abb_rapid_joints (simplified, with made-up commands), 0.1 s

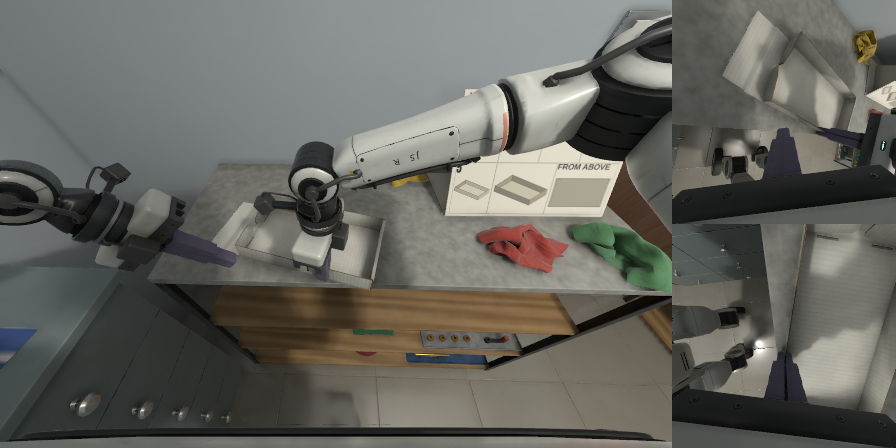R joints 105 6 -112 97 -77 68 12, 393 26 915, 1 0 -100, 96 -28 1, 1. L joints 86 82 -91 127 -77 56 60, 392 209 974, 20 -53 -82, 29 -77 57, 0. Torso joints 385. Base. Head 0 49. Camera 148 0 1351, 66 0 -75, 0 -100 0
T_ROB_R: MoveAbsJ [104.8,5.6,-112.2,96.9,-77.3,68.1,12.3], v10, fine, tool0;
T_ROB_R: g_MoveTo 1.0;
T_ROB_L: MoveAbsJ [86.5,81.5,-90.9,126.7,-76.6,55.7,60.1], v10, fine, tool0;
T_ROB_L: g_MoveTo 0.0;
Set_torso [384.5];
Set_base [0.0,0.0,0.0];
Set_head [0.0,48.6];

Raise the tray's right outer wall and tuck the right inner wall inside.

T_ROB_R: MoveAbsJ [105.1,9.8,-112.5,100.4,-78.4,68.1,5.7], v200, fine, tool0;
T_ROB_R: g_MoveTo 0.2;
Set_base [0.2,0.0,0.0];
Set_head [0.2,48.5];
